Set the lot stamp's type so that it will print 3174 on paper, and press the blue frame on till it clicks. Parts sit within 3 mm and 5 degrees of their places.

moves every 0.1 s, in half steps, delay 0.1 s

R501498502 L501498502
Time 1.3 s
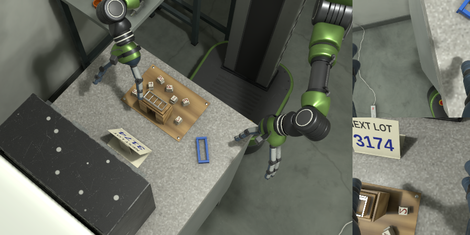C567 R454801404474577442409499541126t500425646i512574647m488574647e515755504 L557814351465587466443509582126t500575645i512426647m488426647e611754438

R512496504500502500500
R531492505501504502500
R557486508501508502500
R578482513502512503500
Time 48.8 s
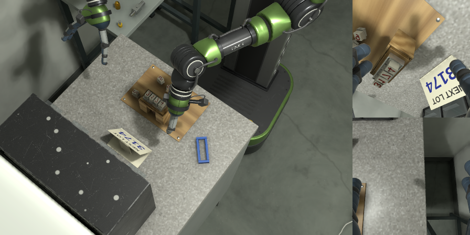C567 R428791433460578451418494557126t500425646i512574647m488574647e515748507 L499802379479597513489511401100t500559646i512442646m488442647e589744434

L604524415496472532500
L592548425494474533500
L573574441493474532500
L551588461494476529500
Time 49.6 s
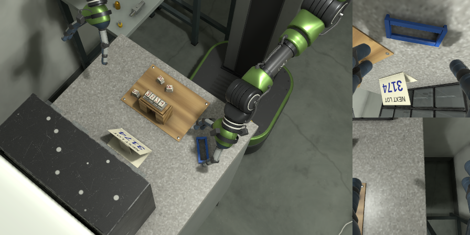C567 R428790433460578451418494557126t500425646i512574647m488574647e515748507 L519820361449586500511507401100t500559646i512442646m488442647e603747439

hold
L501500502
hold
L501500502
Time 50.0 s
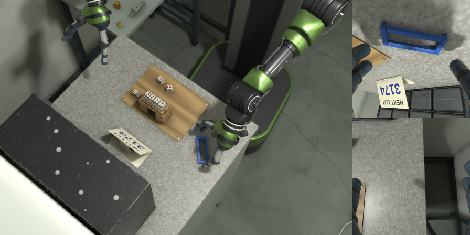C567 R428790434460578451418494557126t500425646i512574647m488574647e515748507 L519821361448586499512506401100t500559646i512442646m488442647e603747439

L501510502500498500500
L501522502500494500500
L501532502
L501534502
L501530502500498500500
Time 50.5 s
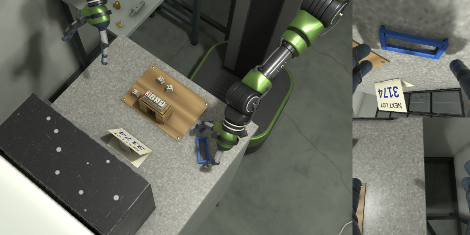C567 R428791434460578451418494557126t500425646i512574647m488574647e515748507 L519825362448586498514506401100t500559646i512442646m488442647e602747438

L501522502
L503512500
hold
hold
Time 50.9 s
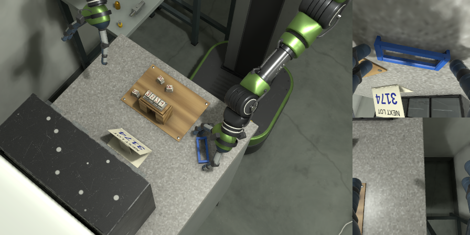C567 R428790434460578451418494557126t500425646i512574647m488574647e515748507 L519828361448586498515506401100t500559646i512442646m488442647e601747437

hold
Lt500492500i500509500m500508500
Lt500498500i500502500m500502500
Lt500492501i500506501m500506501
Lt500485501i500510501m500510501
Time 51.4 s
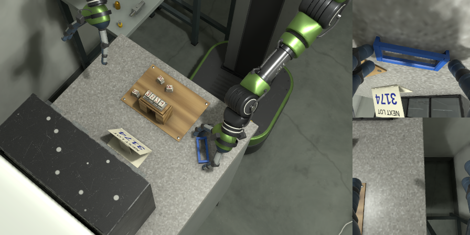C567 R428791434460578451418494557126t500425646i512574647m488574647e515748507 L519828361449586497515506401093t500556645i512446647m488446647e601747437

L502502503t500481500i500514500m500514500
Lt500483500i500513500
Lt500485498i500515499m500511499
Lt500487499i500515499m500506499
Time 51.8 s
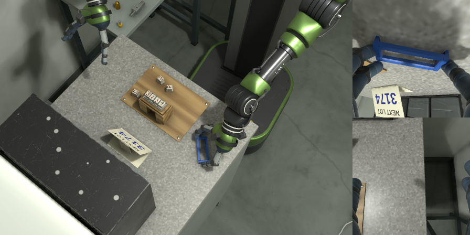C567 R428790434460578451418494557126t500425646i512574647m488574647e515748507 L519828361448586497515506401076t500547646i512450647m488458647e601747437

L502492503500498500500t500491499i500512499m500502499
L501472504501494502500t500496500i500511500m500497500
L494444509502486503500t500497500i500510500m500495500
L483418517502476506500t500498500i500509500m500495500
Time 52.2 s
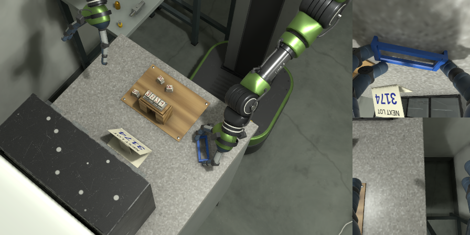C567 R428791433460578451418494557126t500425646i512574647m488574647e515748507 L519826362448586497517506402074t500546645i512448646m488461646e602747439

L468408535501466509500t500499500i500508500m500495500
L450408555501458512500i500507500
L434414569500454514500
L423424579499452516500t500498500i500506500m500498500
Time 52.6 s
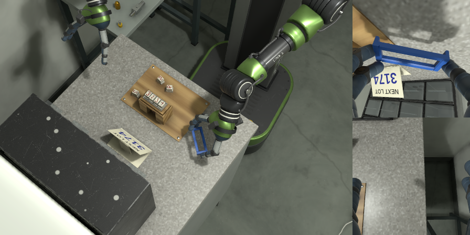C567 R429790434460578451418494557126t500425646i512574647m488574647e515748507 L513813367446583487534508406078t500548645i512450646m488456646e604748443

L417432583499452516500
L414436586498452514500t500498500i500505500
L412440587498452514500
L411442589498452514500
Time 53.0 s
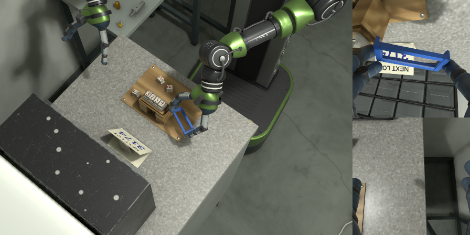C567 R428791434460578451418494557126t500425646i512574647m488574647e515748507 L500802380445579472557511419079t500549645i512450646m488455646e598747444

L415460587496454512500t500498500m500499500
L422486580495456511500
L439516563494462509500
L463538541496470508500
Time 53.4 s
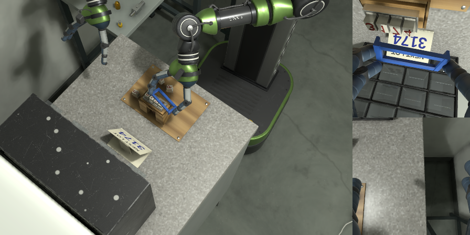C567 R428791434460578451418494558126t500425646i512574647m488574647e515748507 L486796393449574456575514436080t500549645i512450646m488454646e584743445

L485540520
L499528508500490503500
L502512503
hold
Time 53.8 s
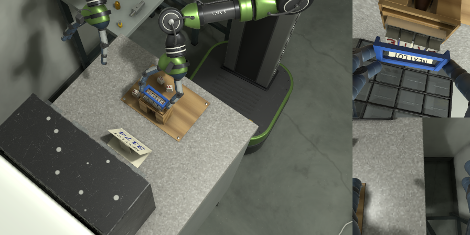C567 R428791434460578451418494557126t500425646i512574647m488574647e515748507 L483802397452572449581515444080t500549645i512450646m488454646e579742446

hold
hold
L503504500
L503508500
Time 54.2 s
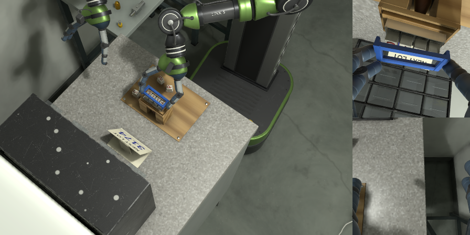C567 R428791434460578451418494557126t500425646i512574647m488574647e515748507 L483802397452572449582515444080t500549645i512450646m488454646e579742446

L503510500
L503508500
L500504503
L498502504499500498500
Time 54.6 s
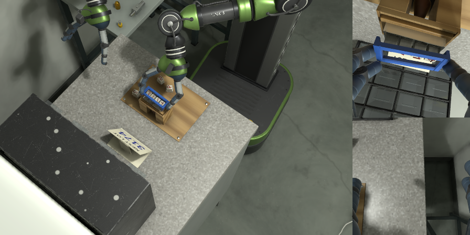C567 R428791434460578451418494557126t500425646i512574647m488574647e515748507 L483804397452572449582515444080t500549645i512450646m488454646e579741446

L497502507495500493500
L498504504490498490500
L498502501
L498500497495498493500
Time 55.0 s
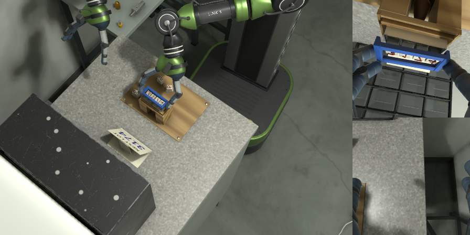C567 R428791434460578451418494557126t500425646i512574647m488574647e515748507 L482805397456572446582509444080t500549645i512450646m488454646e575740446

L499500496505500489500
L499498496513500484500
L499502496517500478500
L498502497518500477500
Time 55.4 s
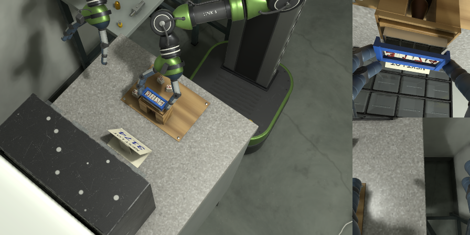C567 R428791434460578451418494557126t500425646i512574647m488574647e515748507 L482805397461577450583505445080t500549645i512450646m488454646e571738445

L497504500515498477500
L498504501512498479500
L502504503
L504502502504500492500
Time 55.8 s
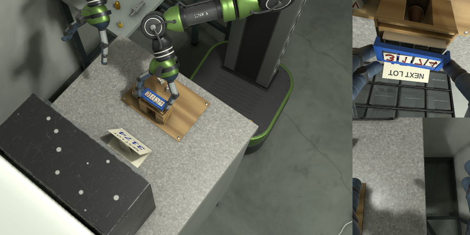C567 R428791434460578451418494557126t500425646i512574647m488574647e515748507 L481806397471585455584500445080t500549645i512450646m488454646e565734443

L507502500
hold
L506502498503500505500
L506502498506500508500
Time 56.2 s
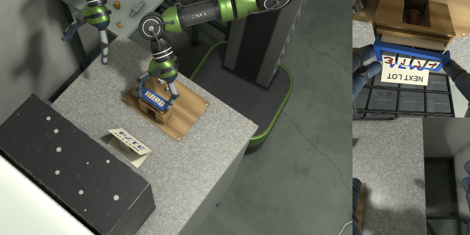C567 R428791434460578451418494557126t500425646i512574647m488574647e515748507 L482807397472585456584499445080t500549645i512450646m488454646e565734443

L504504499507500510500
L504504499506500508500
L504502499505500507500
hold
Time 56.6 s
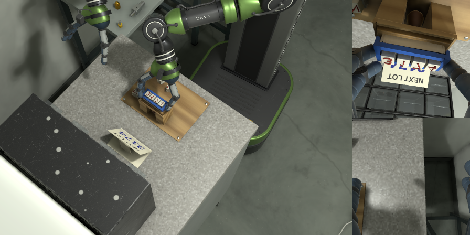C567 R428791434460578451418494557126t500425646i512574647m488574647e515748507 L482808396468586459584505445080t500549645i512450646m488454646e567736443

hold
hold
hold
L501502502496498501500
L502506503492496503500
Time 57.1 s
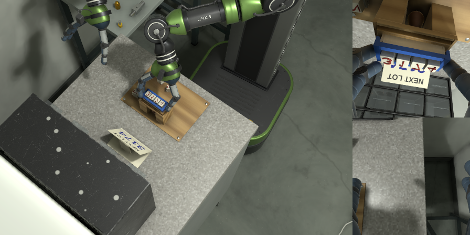C567 R428791434460578451418494557126t500425646i512574647m488574647e515748507 L482808396467586460584506445080t500549645i512450646m488454646e568736443

L502508503
L502508503496498501500
L503508500
L503504500
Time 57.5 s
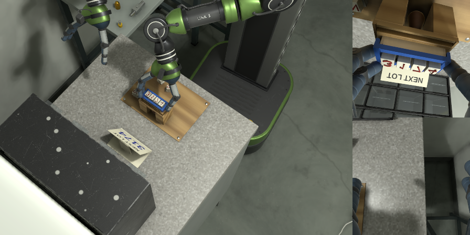C567 R428790434460578451418494557126t500425646i512574647m488574647e515748507 L482808396467584456584505447080t500550645i512451646m488454646e567735443

L503500500
L503494500
L503492500
L503490500
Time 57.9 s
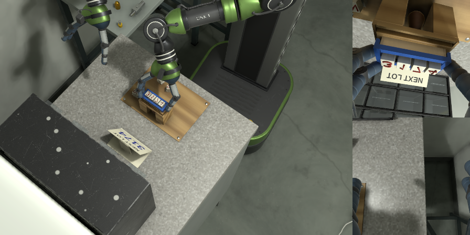C567 R428791434460578451418494557126t500425646i512574647m488574647e515748507 L482808396467584456584505447080t500550645i512451646m488454646e567735443

L503490500
hold
hold
hold
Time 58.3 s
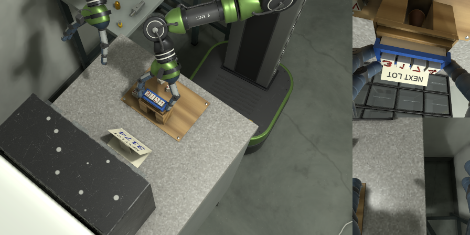C567 R428791434460578451418494557126t500425646i512574647m488574647e515748507 L482807396468584456584505447080t500550645i512451646m488454646e567735443

hold
hold
L503502500
L503508500
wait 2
